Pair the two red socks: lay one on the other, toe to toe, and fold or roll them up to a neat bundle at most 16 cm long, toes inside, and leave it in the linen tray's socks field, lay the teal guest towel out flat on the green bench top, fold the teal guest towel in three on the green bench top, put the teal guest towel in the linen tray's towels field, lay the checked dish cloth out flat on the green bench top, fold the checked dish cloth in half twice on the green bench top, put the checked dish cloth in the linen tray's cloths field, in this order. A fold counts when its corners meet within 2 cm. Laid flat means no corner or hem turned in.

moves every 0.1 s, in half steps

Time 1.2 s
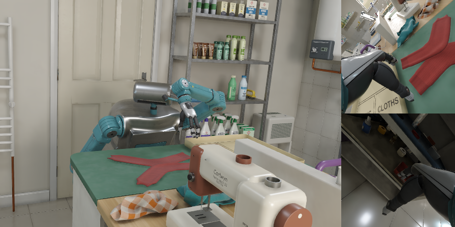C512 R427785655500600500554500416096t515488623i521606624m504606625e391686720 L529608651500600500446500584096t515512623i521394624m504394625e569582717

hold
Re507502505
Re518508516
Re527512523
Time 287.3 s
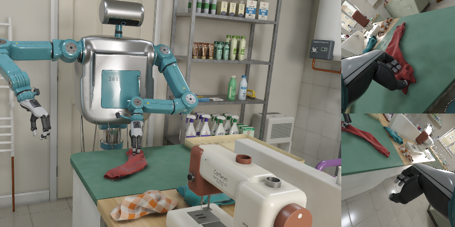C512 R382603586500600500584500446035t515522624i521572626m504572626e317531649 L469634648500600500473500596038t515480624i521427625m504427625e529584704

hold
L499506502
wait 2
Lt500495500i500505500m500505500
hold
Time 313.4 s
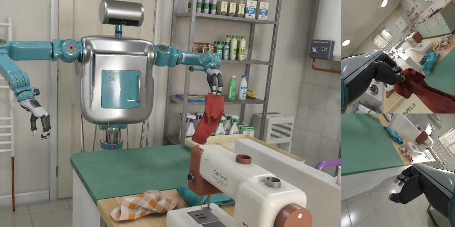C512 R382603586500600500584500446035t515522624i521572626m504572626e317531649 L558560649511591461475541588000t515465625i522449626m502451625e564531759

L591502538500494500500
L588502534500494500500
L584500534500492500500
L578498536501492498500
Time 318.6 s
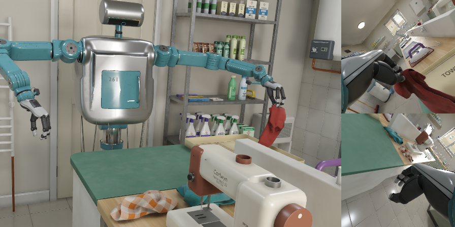C512 R382603586500600500584500446035t515522624i521572626m504572626e317531649 L639575684519591464457541581000t515465625i522449626m502451625e563532761

hold
hold
hold
hold
hold
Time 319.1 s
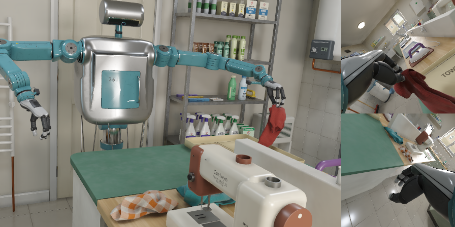C512 R382603586500600500584500446035t515522624i521572626m504572626e317531649 L639575684519591464457541581000t515465625i522449626m502451625e563532761

hold
hold
L498512504
L494522508
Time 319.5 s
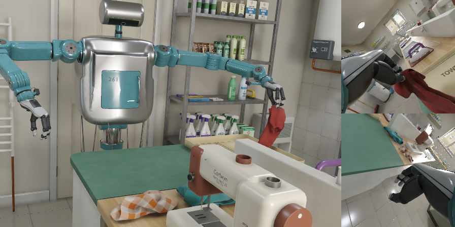C512 R382603586500600500584500446035t515522624i521572626m504572626e317531649 L639576684518591464457541581000t515465625i522449626m502451625e563532761

L489526513
L487524514
L484522514
L481518515
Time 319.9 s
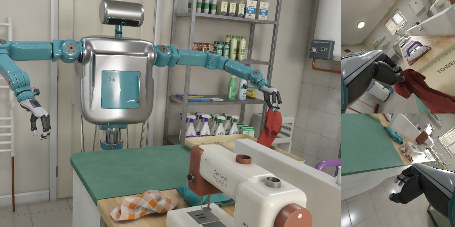C512 R382603586500600500584500446035t515522624i521572626m504572626e317531649 L636581687519591464457541581000t515465625i522449626m502451625e562530764

L478514518
L472512520
L467508522500502500500
L461508525
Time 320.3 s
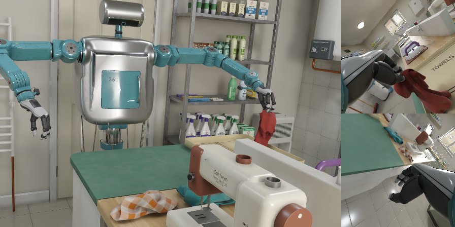C512 R382603586500600500584500446035t515522624i521572626m504572626e317531649 L630583692519591464458541581000t515465625i522449626m502451625e560526770

L460508527
L459508529
L459510529
L462510528
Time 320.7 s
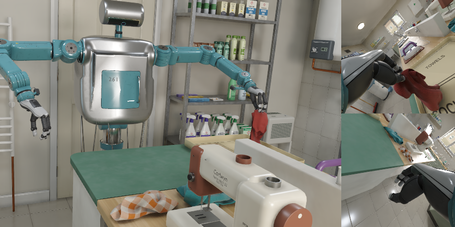C512 R382603586500600500584500446035t515522624i521572626m504572626e317531649 L621585698519591463458541581000t515465625i522449626m502451625e555525779

L464510525502500501500
L465510525503500504500e479498530
L466514524505500504500
L466516524e479504525
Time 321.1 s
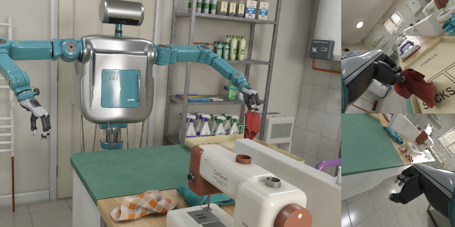C512 R382603586500600500584500446035t515522624i521572626m504572626e317531649 L613588703517592466457538582000t515465625i522449626m502451625e550524785

L464520523504500502500
L464516523504500502500e476506526
L464518525504500502500
L465520525504500502500
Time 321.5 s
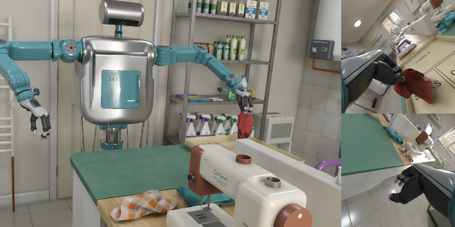C512 R382603586500600500584500446035t515522624i521572626m504572626e317531649 L606592709517593468457536583000t515465625i522449626m502451625e545525791

L466522524504502502500e479508521
L471520519503502504500
L481512511
L494504504502500501500
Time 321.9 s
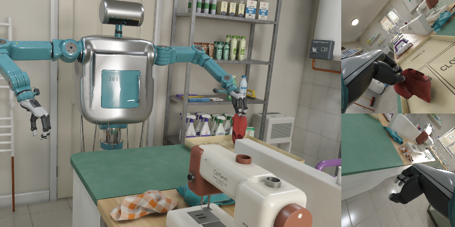C512 R382603586500600500584500446035t515522624i521572626m504572626e317531649 L601595712515594469457534583000t515465625i522450626m502451625e542526794

hold
hold
hold
hold
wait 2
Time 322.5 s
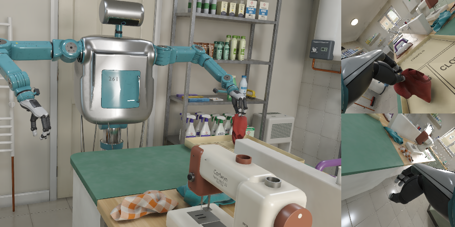C512 R382603586500600500584500446035t515522624i521572626m504572626e317531649 L601595712515594470457534584000t515465625i522450626m502451625e542526794

L493512514500498500500e484518514
L485524531500496500500
L480528537500496500500
L479528534500496500500
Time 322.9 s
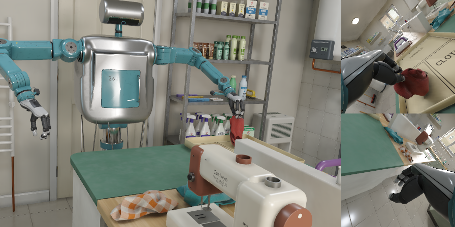C512 R382603586500600500584500446035t515522624i521572626m504572626e317531649 L598600718516594470455534583000t515465625i522450626m502451625e537530798

L479528530500496500500
L479528530500496500500
L479526530500496500500
L481524531500496500500
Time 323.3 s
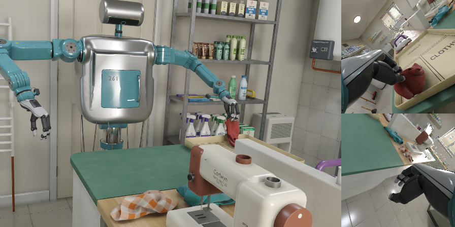C512 R382603586500600500584500446035t515522624i521572626m504572626e317531649 L593606725517594470453534581000t515465625i522450626m502451625e531535802

L484526528500496500500
L485528526500496500500
L484526523500494500500
L485522522
